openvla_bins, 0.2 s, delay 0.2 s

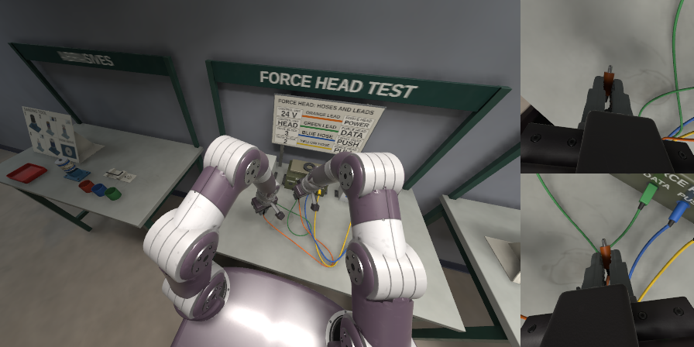R 175 103 812, -14 40 90, 93 -27 27, 12. L 9 166 773, -8 56 83, 89 -34 31, 11. Base. Camera 1643, 0 -68 -73

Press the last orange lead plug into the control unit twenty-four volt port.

123 122 141 127 144 146 0 107 103 150 129 147 149 0 128 128 128
